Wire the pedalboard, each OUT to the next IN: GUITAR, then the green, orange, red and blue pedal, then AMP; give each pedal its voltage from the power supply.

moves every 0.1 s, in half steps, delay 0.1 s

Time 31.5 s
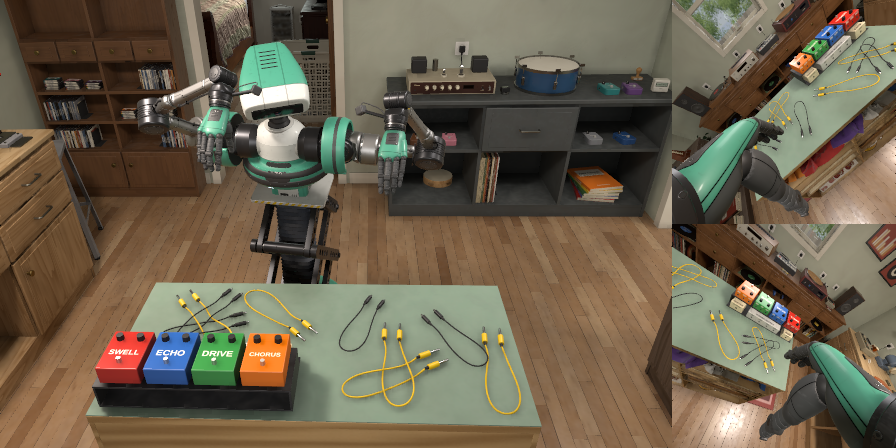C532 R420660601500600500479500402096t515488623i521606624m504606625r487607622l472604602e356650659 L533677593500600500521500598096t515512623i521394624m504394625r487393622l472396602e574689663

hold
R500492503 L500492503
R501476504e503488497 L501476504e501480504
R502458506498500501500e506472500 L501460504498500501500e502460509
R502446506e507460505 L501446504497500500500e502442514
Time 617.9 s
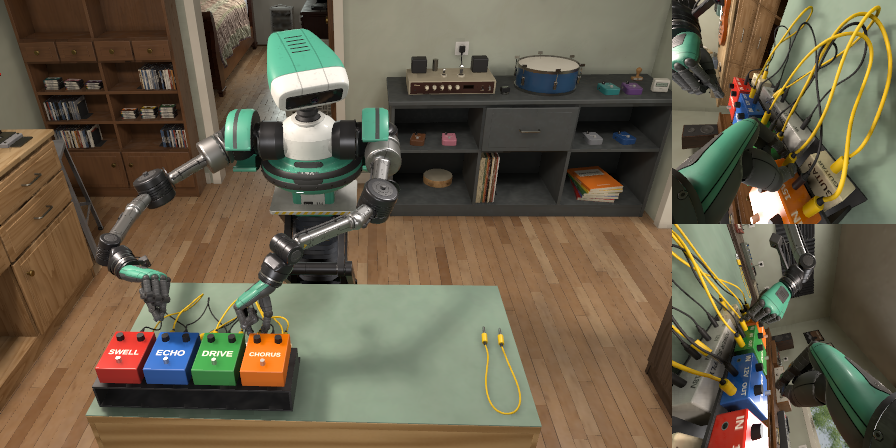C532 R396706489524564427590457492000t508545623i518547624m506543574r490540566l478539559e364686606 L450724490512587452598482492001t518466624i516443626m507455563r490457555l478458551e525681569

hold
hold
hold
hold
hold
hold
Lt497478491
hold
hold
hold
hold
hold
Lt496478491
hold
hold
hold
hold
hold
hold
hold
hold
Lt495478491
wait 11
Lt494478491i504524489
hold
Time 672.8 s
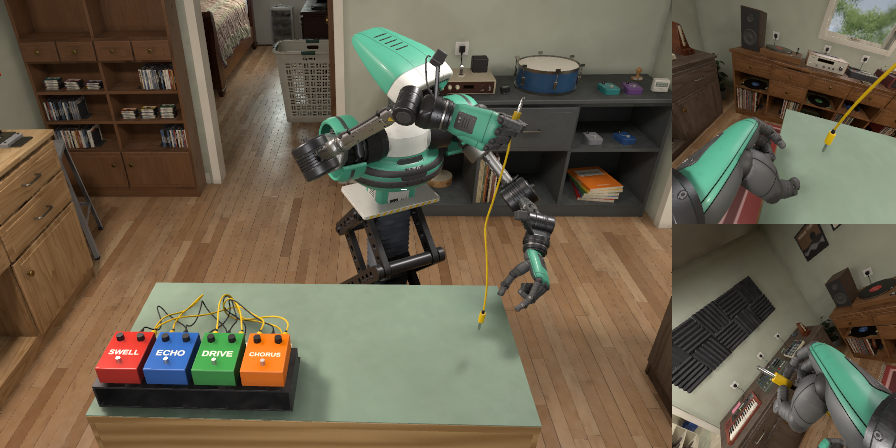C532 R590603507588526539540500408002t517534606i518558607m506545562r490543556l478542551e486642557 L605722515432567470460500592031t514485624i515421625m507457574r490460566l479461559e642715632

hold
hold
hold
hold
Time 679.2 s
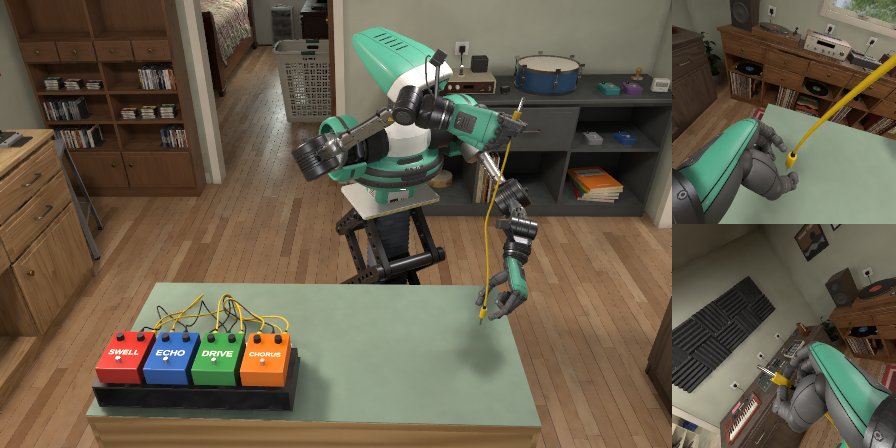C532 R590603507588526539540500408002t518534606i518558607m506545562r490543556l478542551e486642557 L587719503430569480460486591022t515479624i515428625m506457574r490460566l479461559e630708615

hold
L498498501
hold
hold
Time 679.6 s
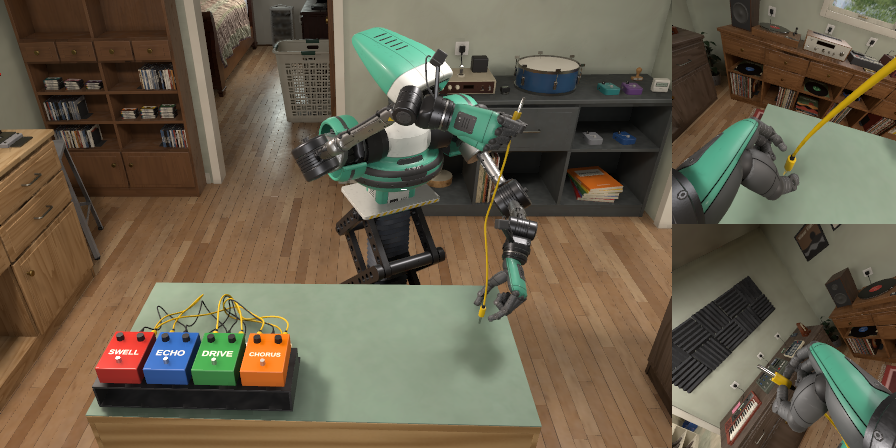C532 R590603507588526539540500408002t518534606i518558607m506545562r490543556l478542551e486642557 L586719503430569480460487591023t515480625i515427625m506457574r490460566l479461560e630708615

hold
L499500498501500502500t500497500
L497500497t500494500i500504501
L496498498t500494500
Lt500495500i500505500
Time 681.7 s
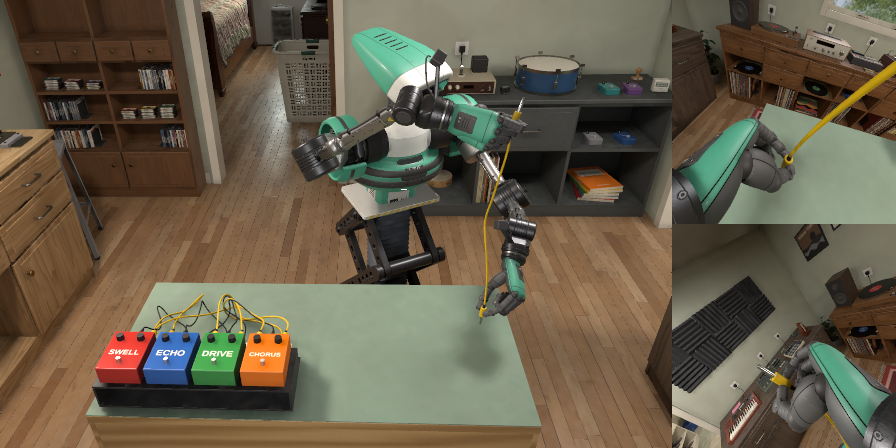C532 R590603507588526539540500408002t518534606i518558607m506545562r490543556l478542551e486642557 L585719502430568480460486591001t515466624i516442625m506457571r490460563l479461557e629707614

Lt501490497i501509497m500500497r500500497l500500498
Lt501494499i501505499m500500497r500500497l500500498
Lm500500497r500500497l500500498
Li501506498m500500497r500499498l500499498
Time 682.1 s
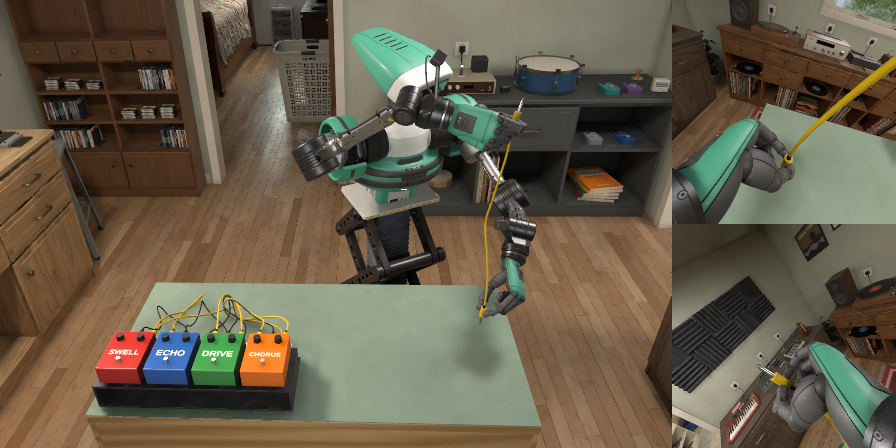C532 R590603507588526539540500408002t518534606i518558607m506545562r490543556l478542551e486642557 L585719502430568480460486591002t515466624i516442625m506456568r490460560l479460554e629707614

Lm500499498
R498502504
R492512515498500501500
R481526527498500504500 L501498502
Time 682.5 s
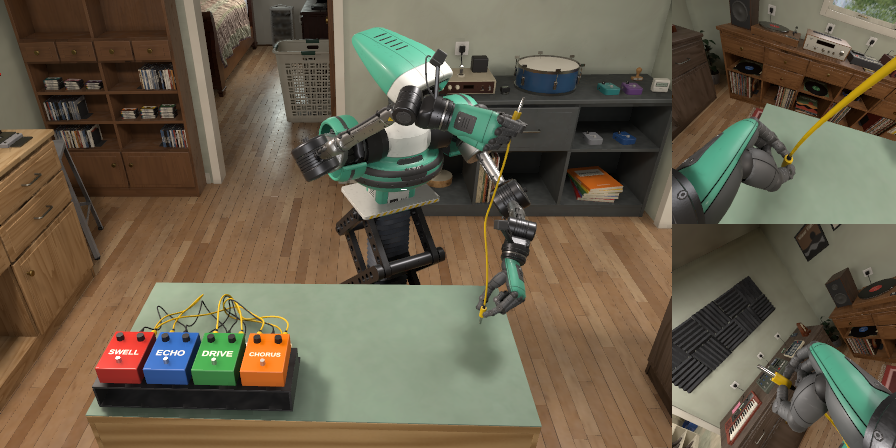C532 R590603507588526539540500408002t518534606i518558607m506545562r490543556l478542551e486642557 L585719502430568480460486591003t515466624i516442625m507455565r491459558l479459553e629707614

R470542542498500507500e435516513 L503494503500502497500
R462558554498500507500e419522519 L504488507502506493500e513486494
R457572560496500508500e417530523 L510474515504514486500
R458578562495498510500e421532528 L518458524506522479500t501493498r499499500
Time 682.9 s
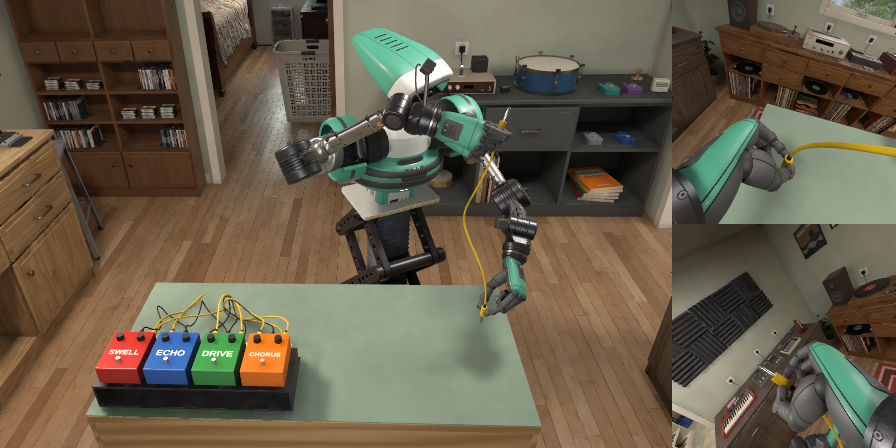C532 R584612515588530538539500408002t518534606i518558607m506545562r490543556l478542551e473646559 L586719503431570482462486591003t515466624i516442625m507455565r491459558l479459553e630706614

R467580551496498508500 L525446536508530469500
R478570539496498508500 L532432544507538462500t501492498i501507498r499499499
R487558524498498507500 L533432548506542458500t501491497i501509497m500500499l500499499
R490546513500498506500 L533434548503542458500t501489497i501510497m500500498r500499498
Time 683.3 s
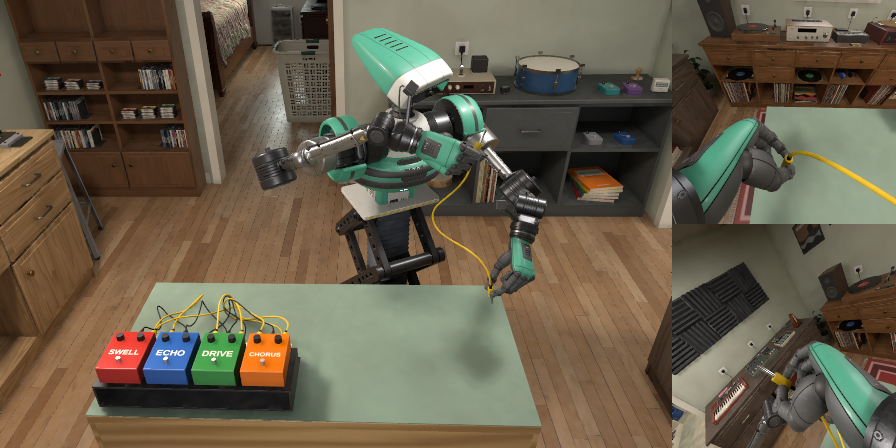C532 R576630526586536537540500408002t518534606i518558607m506545562r490543556l478542551e457654565 L593706512448586501482488598002t515466624i516442625m507455565r490458558l479459552e637694611

R492540506500500506500 L530432548501542457500t501488496i502512496
R495538504498500504500t500507497 L529430549498542457500t501487496i502513496l500500499
R497536505498500504500 L527430550493542458500t501486495i502514495
R498536507498498504500 L530432551491542458500
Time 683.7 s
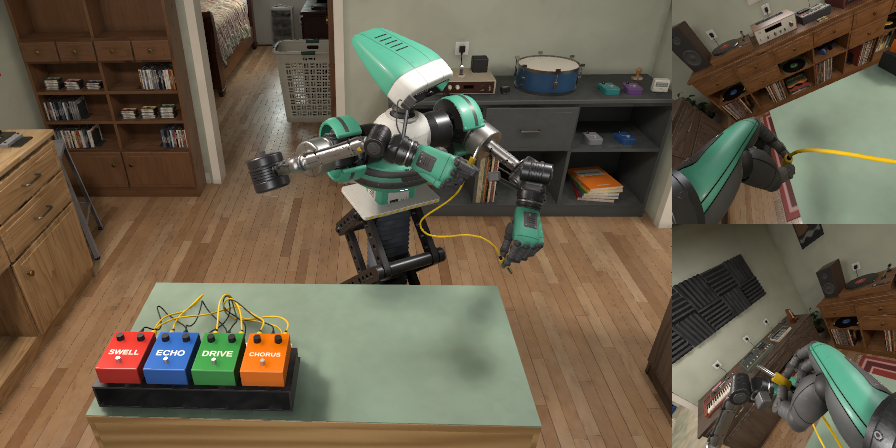C532 R575638528585539537540500408002t518534606i518558607m506545562r490543556l478542551e455656566 L599694521475596511505490599002t515465624i516442625m507455563r490457556l478458551e641685610

R498536504498498504500 L531432552488542461500m500500499
R498538504498500504500 L533432554486542462500
R498538504 L533434554483542462500
R498536504498500504500 L534436552480540464500
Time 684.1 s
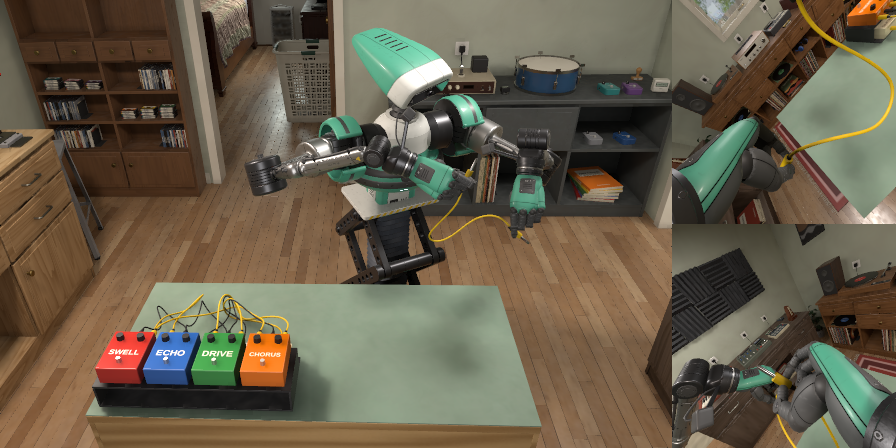C532 R575647529583542536540500408002t518534606i518558607m506545562r490543556l478542551e452659568 L608678533511599502536494593002t515465624i516442625m507455563r490457556l478458551e649676614

R500536503e491502505 L535434554477540467500
R500536503498500504500 L537434555476542468500
R498536504 L537434555473542468500
R498536504498500504500 L534438555471540472500
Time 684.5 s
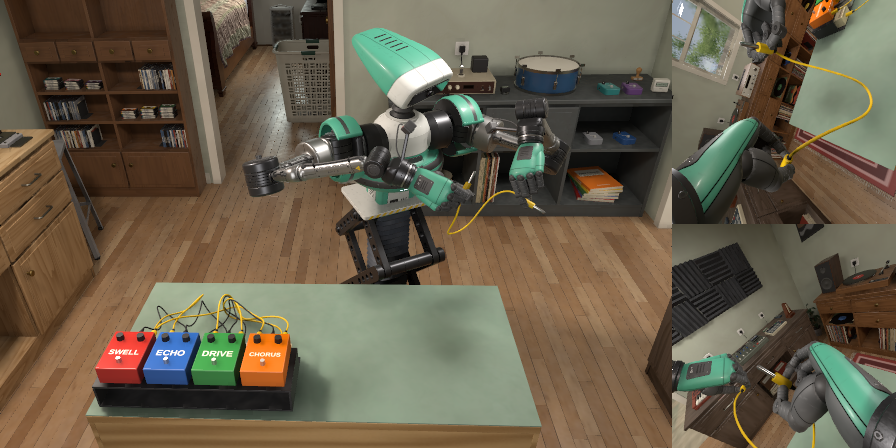C532 R574654529582544536540500408002t518534606i518558607m506545562r490543556l478542551e451660569 L615666543531593481559497581001t515465624i516442625m507455563r490457556l478458551e655673620

R497532505 L533444551472536476500e538494554
R497526505 L530450545475532480500
R498520504498500501500 L525458536480526486500
R500516503 L518470527485520492500
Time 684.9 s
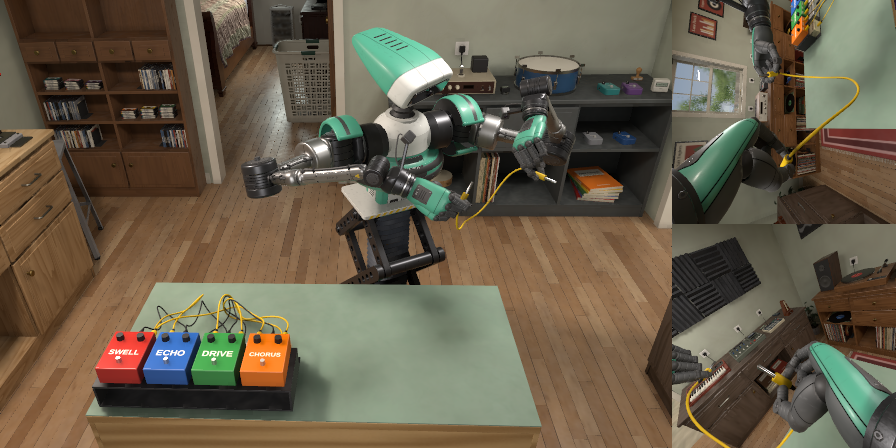C532 R574661530582546536540500408002t518534606i518558607m506545562r490543556l478542551e449661570 L623653552539580453578499563001t515465624i516442625m507455563r490457556l478458551e663672631

R498508501500500503500 L509484513492510496500
R500504500
R500500500 L500498500
hold
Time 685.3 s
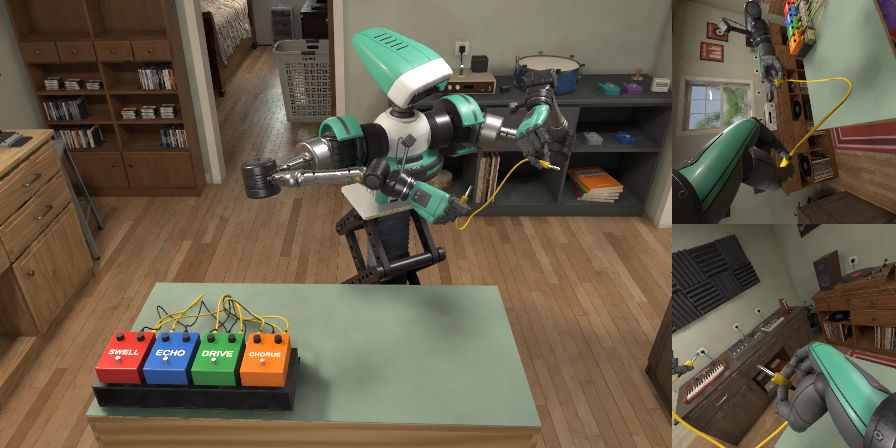C532 R574664530581547536540500408002t518534606i518558607m506545562r490543556l478542551e449662570 L625649556537574444583500555001t515465624i516442625m507455563r490457556l478458551e665673635

hold
L500500500 B499494495
B497484486
B494473477
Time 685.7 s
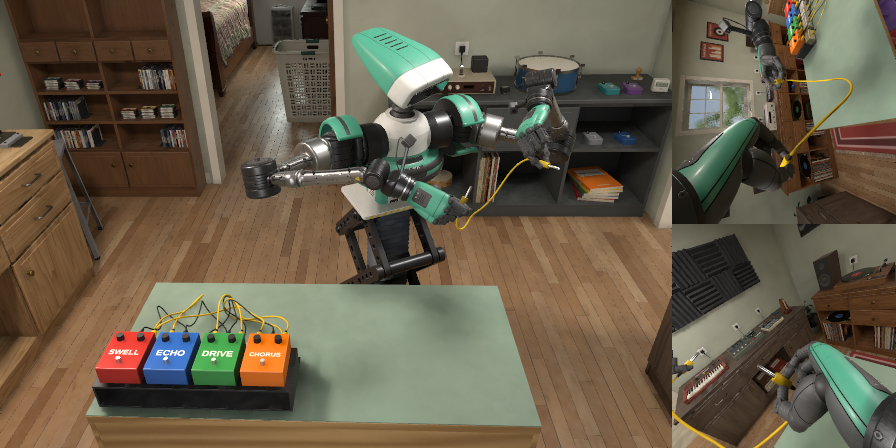C532 R572664530581547535539500408002t518534606i518558607m506545562r490543556l478542551e445662571 L624649555536575444584501555001t515465624i516442625m507455563r490457556l478458551e662673632

B492464469
B491457463
B490454460
B490454460
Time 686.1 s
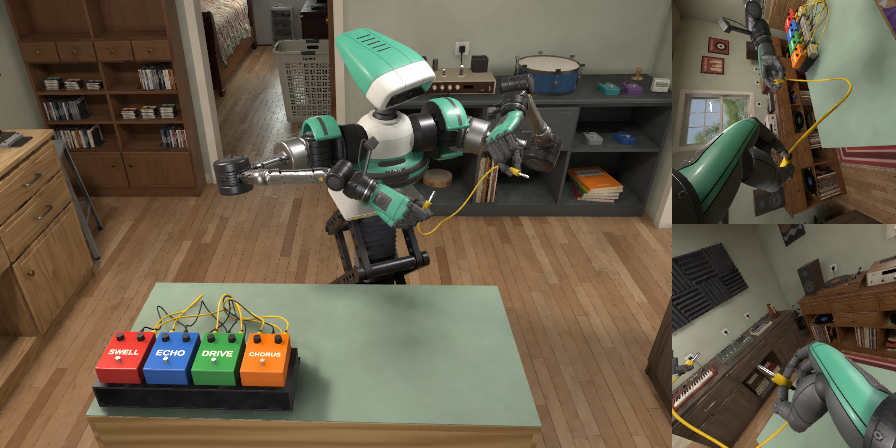C532 R542664525584547527530500405002t518534606i518558607m506545562r490543556l478542551e419662579 L596649544531574441589500546001t515465624i516442625m507455563r490457556l478458551e641673617

B490457463
B492462467
B494470474
B496481483
